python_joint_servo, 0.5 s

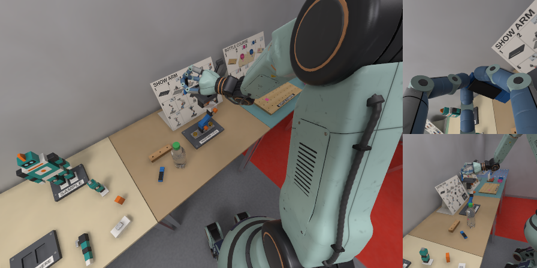R joints 11 17 120 119 61 33, 577 83 398, 75 63 -18, -15 -9 -98, 12, tips 0 -9 142, 17 5 145, -15 4 144. Torso joints 262. Base. Camera 42 188 780, 55 -18 -82, -30 -95 0
arm.servo_j([0.186, 0.304, 2.091, 2.081, 1.070, 0.569])
arm.gripper.move(0.012)
arm.move_thumb(0.000, -0.009, 0.142)
arm.move_index(0.017, 0.005, 0.145)
arm.move_middle(-0.015, 0.004, 0.144)
torso.move(0.262)
base.move(0.000, 0.000, 0.000)

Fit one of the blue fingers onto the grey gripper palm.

arm.servo_j([0.261, 0.258, 2.257, 2.415, 1.121, 0.326])
arm.gripper.move(0.000)
arm.move_thumb(0.000, -0.002, 0.138)
arm.move_index(-0.006, -0.002, 0.132)
arm.move_middle(0.008, -0.003, 0.132)
